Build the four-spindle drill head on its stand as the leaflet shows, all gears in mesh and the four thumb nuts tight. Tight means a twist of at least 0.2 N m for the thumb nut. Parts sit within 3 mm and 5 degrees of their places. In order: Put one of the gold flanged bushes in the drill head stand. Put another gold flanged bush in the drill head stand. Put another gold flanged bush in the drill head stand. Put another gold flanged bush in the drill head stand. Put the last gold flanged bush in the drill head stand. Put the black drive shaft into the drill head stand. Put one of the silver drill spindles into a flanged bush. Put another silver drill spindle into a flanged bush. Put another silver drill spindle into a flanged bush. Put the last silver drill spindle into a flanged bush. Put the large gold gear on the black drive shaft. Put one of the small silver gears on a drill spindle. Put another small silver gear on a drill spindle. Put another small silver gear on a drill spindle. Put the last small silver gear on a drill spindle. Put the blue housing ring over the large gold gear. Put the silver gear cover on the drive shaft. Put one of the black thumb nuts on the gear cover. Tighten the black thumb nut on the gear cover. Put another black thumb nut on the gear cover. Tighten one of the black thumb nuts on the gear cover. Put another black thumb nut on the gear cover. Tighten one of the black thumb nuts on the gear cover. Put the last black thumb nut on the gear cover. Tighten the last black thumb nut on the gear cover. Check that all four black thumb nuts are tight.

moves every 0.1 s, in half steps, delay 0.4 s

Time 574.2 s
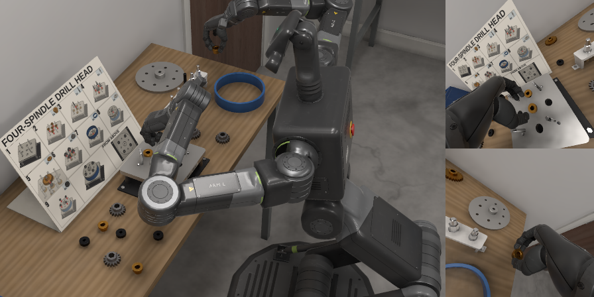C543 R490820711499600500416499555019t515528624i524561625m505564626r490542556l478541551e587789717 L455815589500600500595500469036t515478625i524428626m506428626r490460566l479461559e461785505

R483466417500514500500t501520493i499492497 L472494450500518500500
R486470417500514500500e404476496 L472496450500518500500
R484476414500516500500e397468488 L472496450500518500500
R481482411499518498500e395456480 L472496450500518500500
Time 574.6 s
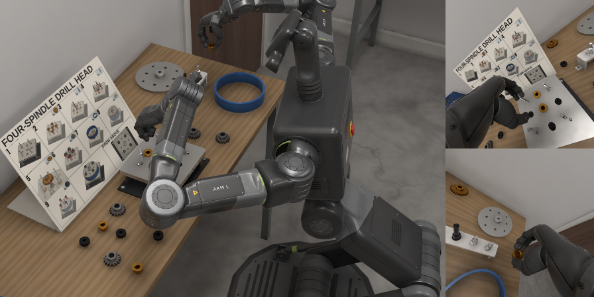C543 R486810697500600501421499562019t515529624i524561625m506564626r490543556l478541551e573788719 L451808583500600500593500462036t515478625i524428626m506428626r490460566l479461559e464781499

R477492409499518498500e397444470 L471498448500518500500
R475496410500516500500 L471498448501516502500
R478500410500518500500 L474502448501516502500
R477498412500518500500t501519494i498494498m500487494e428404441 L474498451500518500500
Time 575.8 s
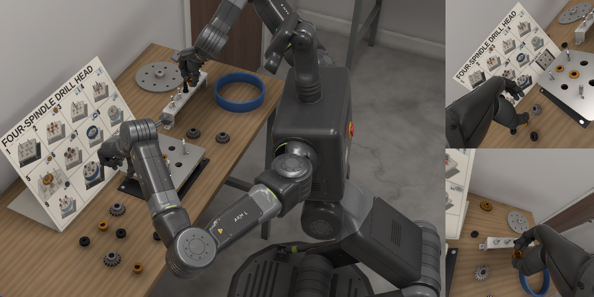C543 R472805642500600501449499586019t515529624i523561625m506564625r490543556l478541551e520751694 L432808552500600500571500429036t515478625i524428626m506428626r490460566l479461559e481789471

R474500414498518501500e454498407 L466532473498514501500t500502500
R475502416499518498500e457508408 L468538475498512501500
R476504415500518500500 L473538478500512500500t500502500i500499500m500499500
R479514418498516501500e457532416 L479544481500510500500
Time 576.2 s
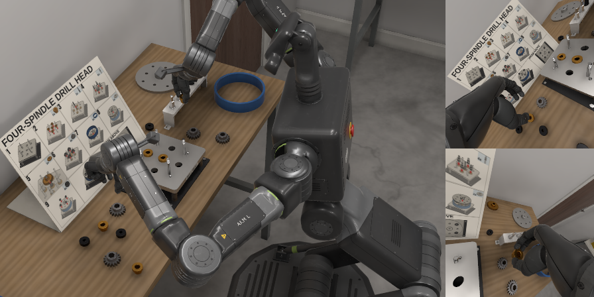C543 R467806624500600501462499592019t515529624i523561625m506564625r490543556l478541551e512737671 L425813544500600500562500422038t515479625i524427626m506427626r490460566l479461559e484792468

R485538436498512501500e449558447 L487548488
R490560464498508501500e445576476 L495548494
R497568487e451580498 L500544500500502500500
R502562499e460576508 L503536503
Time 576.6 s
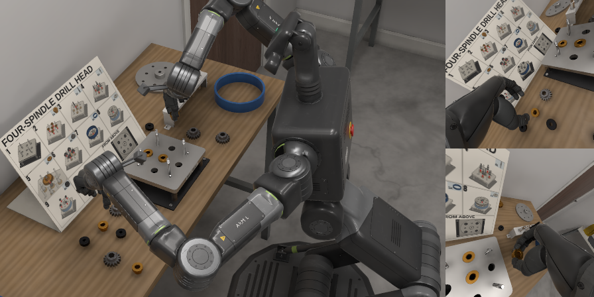C543 R461807606500600501474499597019t515529624i523561625m506564625r490543556l478541551e503738651 L418821539501600500555499416041t515481625i524425626m506425626r490460566l479461559e485795468

R504548502e471560509 L501528502
R504532502e481542506 L503518500
R504514502
L504504502
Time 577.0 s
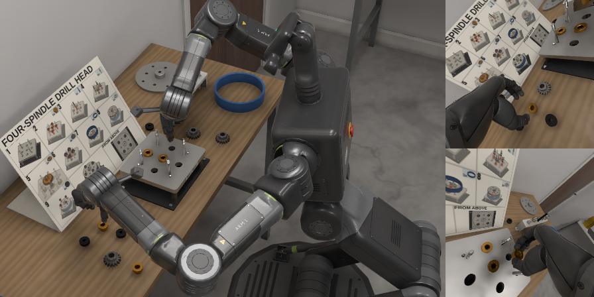C543 R459819599500600501479499598019t515529624i523561625m506564625r490543556l478541551e493751644 L417831537501600500553499415042t515482625i524425626m506425626r490460566l479461559e486798468

hold
hold
hold
hold
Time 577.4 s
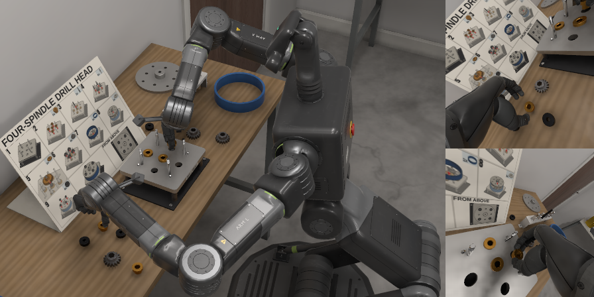C543 R460826599500600501479499598019t515529624i523561625m506564625r490543556l478541551e489760646 L417835537501600500553500415042t515482625i524425626m506425626r490460566l479461559e487798467

R503498503
R504498505 L504496505
hold
L503496503
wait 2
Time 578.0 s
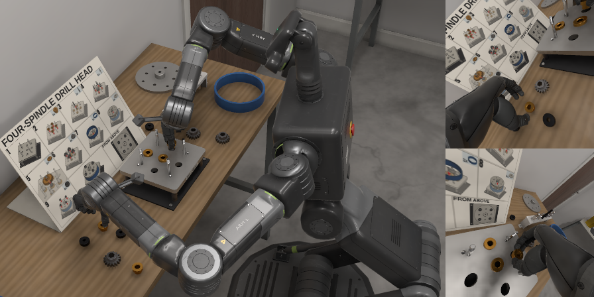C543 R459826599500600501479499598019t515529624i523561625m506564625r490543556l478541551e489760646 L417835537501600500553500415042t515482625i524425626m506425626r490460566l479461559e486799467

R501498502502500499500t500519494i500494498m499486493
R501502504502500496500 L503502503
R500504506502500493500 L503506503
R500504506500500494500 L503510503498498501500
R501502504500500497500 L503508503
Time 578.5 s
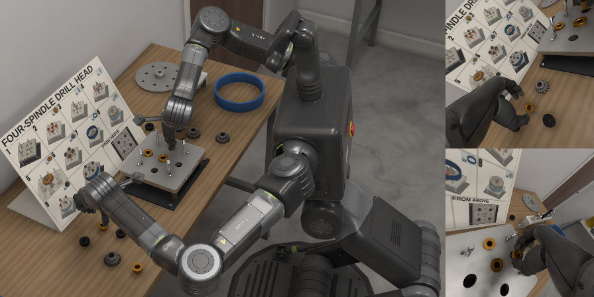C543 R459826599500600501479499598019t515529624i523561625m506564625r490543556l478541551e489760647 L417835538501600500553500415042t515482625i524425626m506425626r490460566l479461559e486799467

R503502503500500497500 L504508502
L504508502501500502500
R504500502 L503510500
R504500502e496512501 L501510502
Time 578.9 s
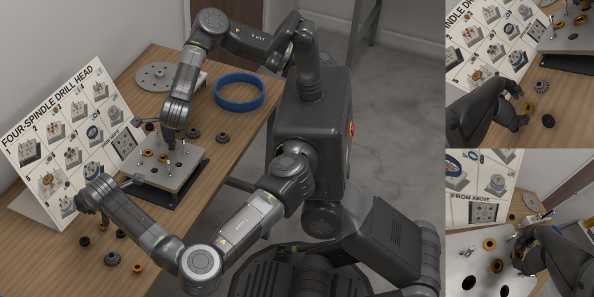C543 R459827600504600502479499598018t515529624i524560624m505564625r490543556l478541551e488761646 L417836538500600500553499415042t515482625i524425626m506425626r490460566l479461559e486799467

R501502502e494516500 L503510503
R501502502e494516500 L503508503
R501500502e497508500 L503506500
R504502502e496512498 L503510500
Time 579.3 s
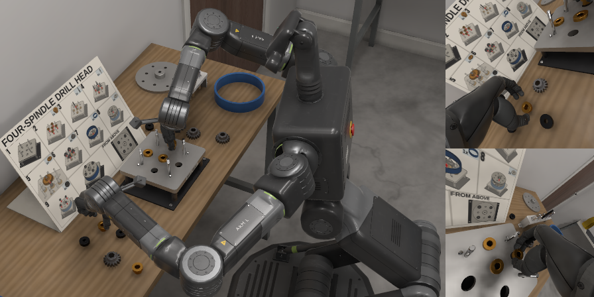C543 R459827600505600502479499598018t515529624i524560624m505564625r490543556l478541551e488762646 L417839538499600500553500415042t515482625i524425626m506425626r490460566l479461559e487800467

R503502503e496512498 L501508502
R503504503e496512498 L500506500
R503508503 L503510500
Rt499520494i499496499m501488495
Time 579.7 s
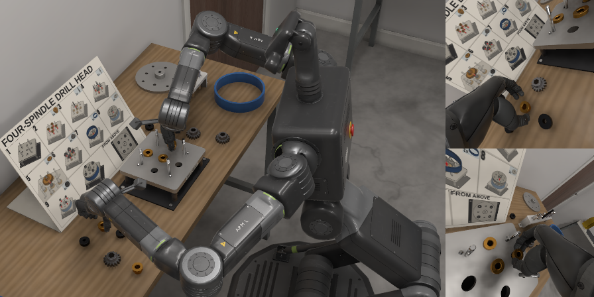C543 R459828600505600502479499598018t515528624i524560624m505563624r490543556l478541551e487765647 L417841538499600500553500415042t515482625i524425626m506425626r490460566l479461559e487801467

R503498503
hold
hold
hold
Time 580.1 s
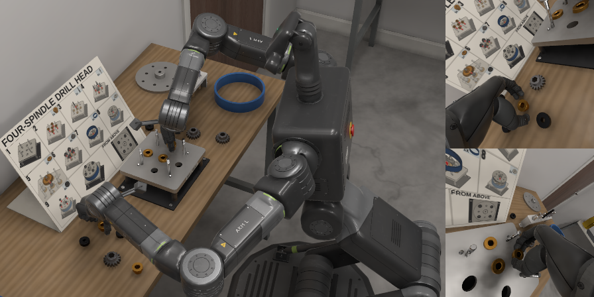C543 R459829600505600502479499598018t515528624i524560624m505562624r490543556l478541551e487766647 L417844538500600500553500415042t515482625i524425626m506425626r490460566l479461559e487802467

hold
hold
hold
R504498502t501521493
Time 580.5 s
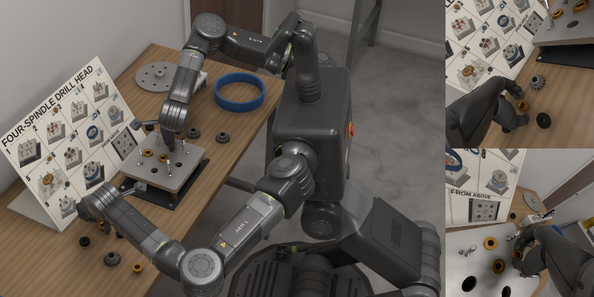C543 R459829600505600502479499598019t514528624i524560624m507563625r490543556l478541551e487766647 L417844538499600500553500415042t515482625i524425626m506425626r490460566l479461559e487802467

L503498500
R504500502
hold
R504502502t502521494
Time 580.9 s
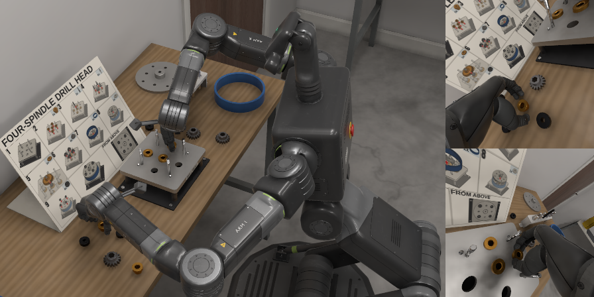C543 R459829600505600502479499598019t514528624i524560624m507563625r490543556l478541551e487766647 L417844538499600500553500415042t515482625i524425626m506425626r490460566l479461559e487802467

Lt500497500i500503500m500502500
R501500502 Lt500494500i500507500m500506500
Lt500494500
Lt500494500i500507500m500506500
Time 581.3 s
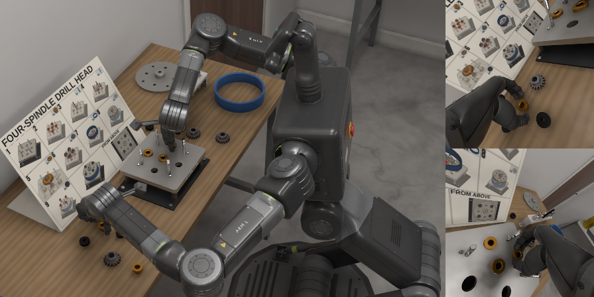C543 R459829600505600502479499598019t514528624i524560624m507564625r490543556l478541551e487766647 L417844538499600500553500415042t515482625i524425626m506425626r490460566l479461559e487802467

Lt500495500i500507500m500506500
Lt500495500i500507500m500506500
Lt500498499i499507499m500506499
Lt500500499i499502499m500507499
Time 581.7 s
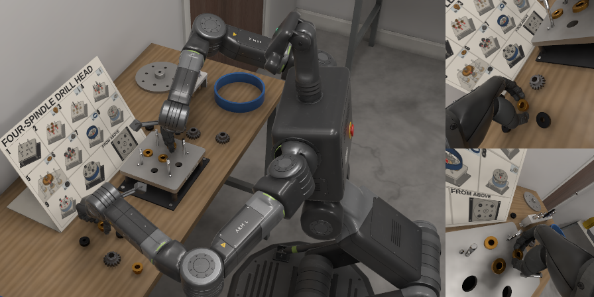C543 R459829600505600502479499598019t515528624i524560625m507564625r490543556l478541551e486767647 L417844538499600500553500415032t515477625i524431626m506430626r490460566l479461559e487802467

Lt501492498i499505498m500503498r500500499
Lt502482496i499507498m500504498r500500497l500500498
Lt502477494i499509497m500506497l501500497
Lt501482496i499509498m500506498r500500497
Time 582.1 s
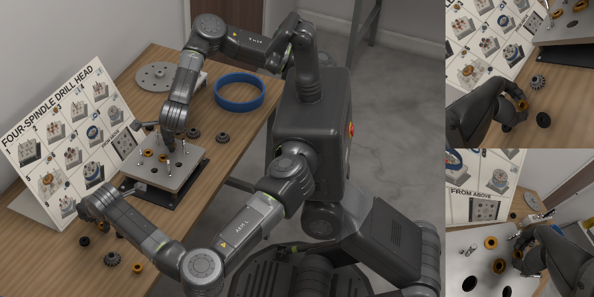C543 R459829600505600502479499598019t515528624i524560625m507564625r490543556l478541551e486767647 L417844538499600500553500415023t515474625i524437626m506436626r490460566l479461559e487802467

Li498510497m500507497r500500497l501499497
Lt501484496r500500497
Lr500500497l500500498
Rt502519494i499496499 Lt502484495r500500497l500500498
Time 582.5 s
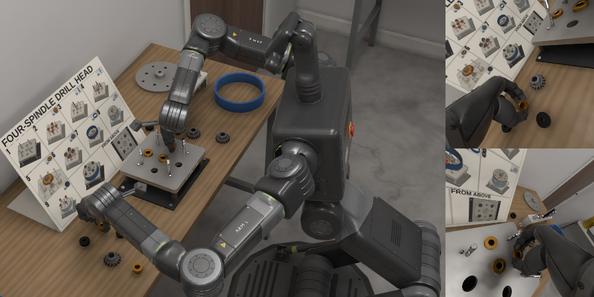C543 R459829600505600502479499598019t515528624i524560625m507564625r490543556l478541551e486767647 L417844538499600500553500415020t515472624i524437626m506437625r490460564l479461558e487802467

Rt501509498i499498500m499494498
Rt500499500i500501500m500501500 Lr500499497l500499498
hold
R504498502t499499500i500502500m501502500
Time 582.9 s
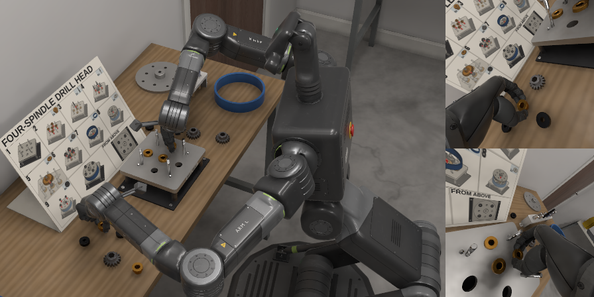C543 R459829600505600502479499598019t515528624i524560625m507564625r490543556l478541551e486767647 L417844538499600500553500415020t515472625i524438626m506437625r491460561l479460555e487802467

Rt499498500i500502500m500502500 Lr499499499l500499499
Rt500497500i500504500m500504500
Rt500495500i500508500m500505500r500498504l500499503
Rt500497500m500504500r500499503 Lr500498499
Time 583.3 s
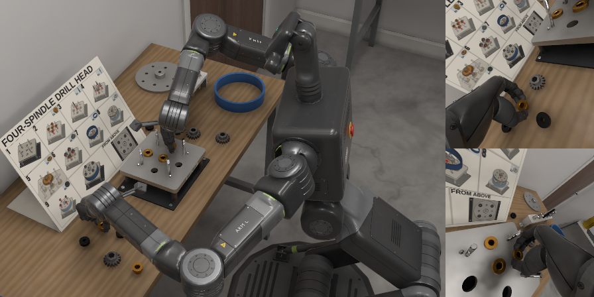C543 R459829600505600502479499598022t515526624i524561625m507565625r490543556l478541551e486767647 L417844538499600500553500415020t515472624i524438626m506437625r491459557l479459552e487802467

Ri500505500r500498507l501498506
Rm499501500r500499504l500499503
hold
Ri499501500r500500502l500500502
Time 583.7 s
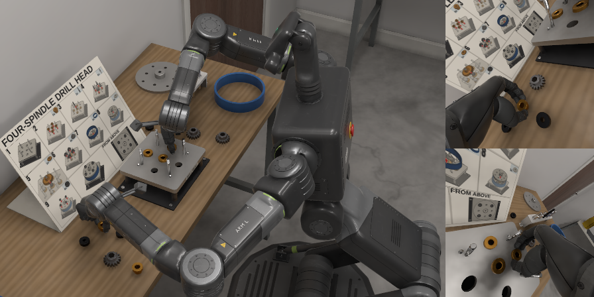C543 R459829600505600502479499598029t515523624i524566625m507569625r490542556l478541551e486767647 L417844538499600500553500415020t515472624i524438626m506437625r490459557l478458551e487802467

Rr500500502
Rr500500502
Rr500500502l501500502
R501492502r500500502
R503486503
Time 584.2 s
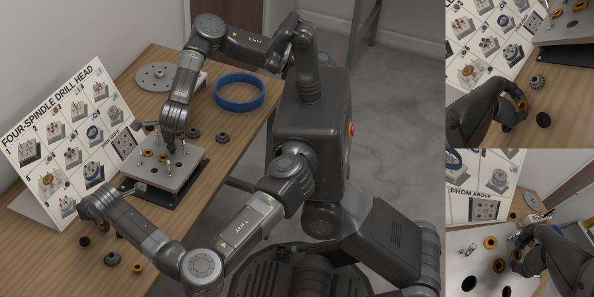C543 R459829600505600502479499598035t515521624i524571625m506572625r490540563l478539557e486767647 L417844538499600500553500415020t515472624i524438626m506437625r490457556l478458551e488802467

R503472503500500503500
R504460502
R504448502498500504500e513466500
R504440502498500504500e517456498
R502434506498500504500e526440499 L501490502
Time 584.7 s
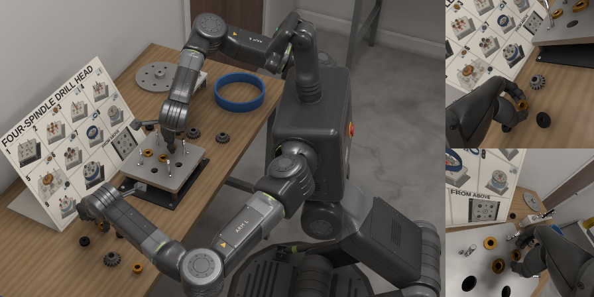C543 R459828600505600502479499598035t515521624i523572625m506572625r490540566l479539559e487766647 L417844538499600500553500415020t515472624i524438626m506437625r490457556l478458551e488802467

R502438514498500504500e534432502 L504480502
R505444527498494504500e540430516 L501456502
R510466539500484503500e539446530 L504444502
R509476550500478500500e542450540 L502422506
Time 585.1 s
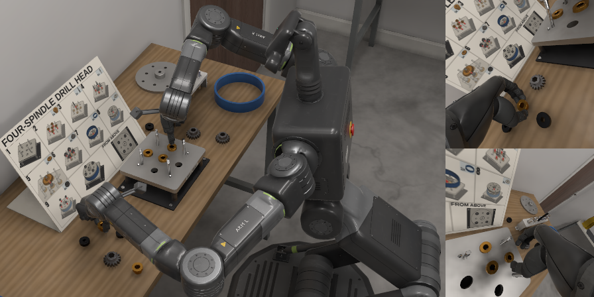C543 R459818600502600501479500598035t515521624i523572625m506572625r490540566l479539559e489759648 L417843538499600500553500415020t515472624i524438626m506437625r490457556l478458551e488801467

R510486560500478500500e548452546 L505412509
R511492565500478500500e544464554 L517412520500502500500
R511494565500478500500e537484561 L535420531500504500500
R511492565500478500500 L551430541500506500500
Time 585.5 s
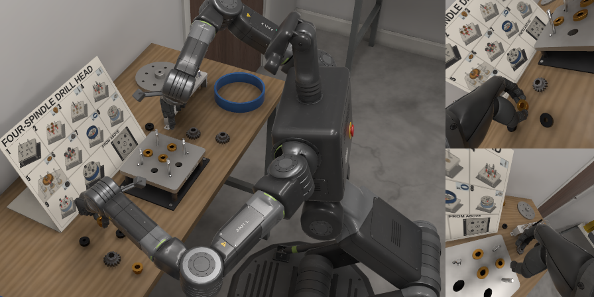C543 R460808605500600500474500597035t515521624i523572625m506572625r490540566l479539559e497746651 L417837538499600500553500415020t515472624i524438626m506437625r490457556l478458551e487800467

R511492565500478500500 L560442548499508498500t502483495
R511492565500478500500 L564446553500508500500t502482495
R511492565500478500500 L564454556500508500500t502481494i498510497m499508497
R510492563501478502500 L564464556500508500500t502480494i498511497
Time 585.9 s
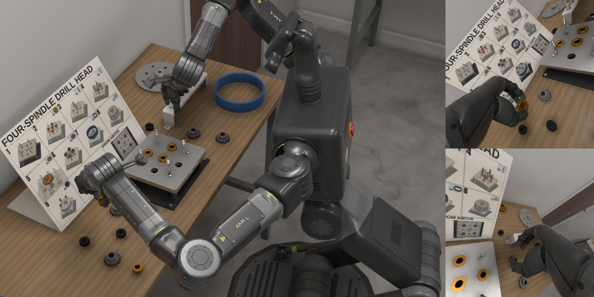C543 R462806617500600500458500591035t515521624i523572625m506572625r490540566l479539559e506738663 L420819541499600500552501415020t515472624i524438626m506437625r490457556l478458551e484795468

R508492562501478502500 L565476557500508500500t502479493i498512496
R510496560500476500500 L568486560500506500500m500509497e483486520
R510500560500476500500 L571492563499506498500t502478493m500509496e478486524
R510502557500478500500 L570496569500506500500e474488531
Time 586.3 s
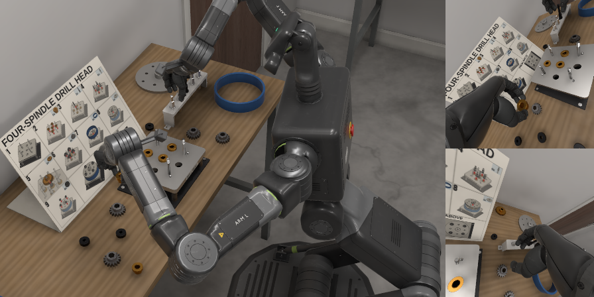C543 R463805631500600500444500583035t515521624i523572625m506572625r490540566l479539559e514740679 L433809552499600500548500412020t515472624i524438626m506437625r490457556l478458551e482792470

R509506556500478500500 L566500567500506500500
R507504557500478500500 L566504567502506499500
R509506556500478500500 L565510566502506499500
R507504554501478502500 L557530554500506500500t502482495i498510497m500507498
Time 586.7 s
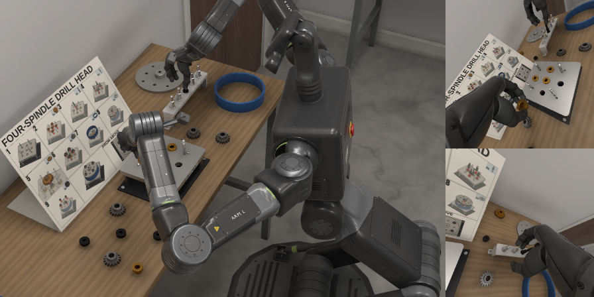C543 R465804643499600500431500572035t515521624i523572625m506572625r490540566l479539559e524744692 L447805564499600500543500410019t515471624i525438626m506437626r490457556l478458551e478789475

R506504553501478502500 L543556537t502485496i498509497m500506498
R505504549500480500500 L524572519
R504504541500482500500 L511570506
R503502531500486500500 L503554500
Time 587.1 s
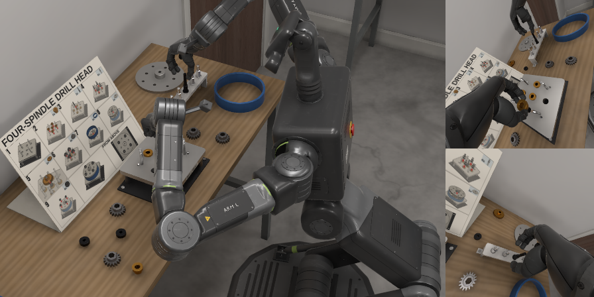C543 R466806655500600500420500560035t515521624i523572625m506572625r490540566l479539559e534752704 L460807578499600500539500408019t515471624i525438626m506437625r490457556l478458551e472788483

R504500520500490500500 L502538499
R505498512 L502520499e503504495
R503498503
hold
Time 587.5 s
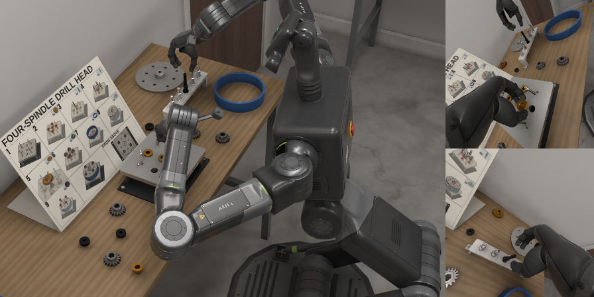C543 R467807666500600500412500548035t515521624i523572625m506572625r490540566l479539559e544760711 L466820584499600499538500407020t515472624i525438626m506437626r490457556l478458551e470794486

hold
R502498499
hold
hold
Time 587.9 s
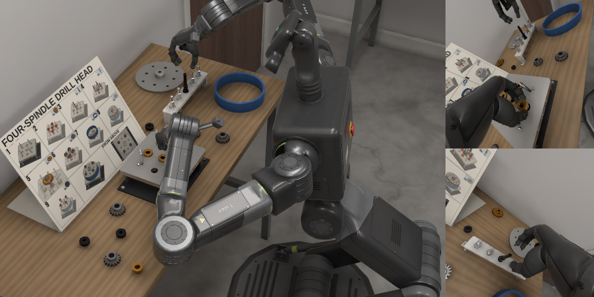C543 R467807669500600500410500544035t515521624i523572625m506572625r490540566l479539559e548763713 L466826584499600500538500407020t515472624i525438626m506437626r490457556l478458551e471796485

R502498496 L500500497
hold
hold
R502498499
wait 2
L500500497
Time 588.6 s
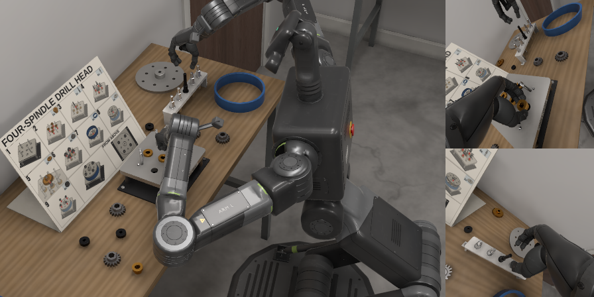C543 R467807669500600500410500544035t515521624i523572625m506572625r490540566l479539559e547763713 L466826584499600500538500407020t515472624i525438626m506437626r490457556l478458551e471796484

L500502497
L502502499502500499500
L503502500
L502504499501500502500
L502504499
L502504499
L502504499
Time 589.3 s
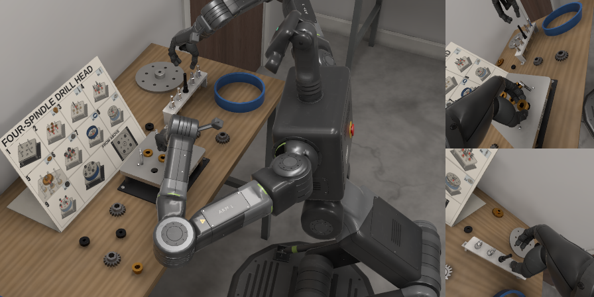C543 R467807669500600500410500544035t515521624i523572625m506572625r490540566l479539559e547763713 L466827584500600500538500407020t515472624i525438626m506437626r490457556l478458551e471796484

L502504499
L502504499
L502504499t501483495i498511496m500507497
Lt501481494i498512496m500508497
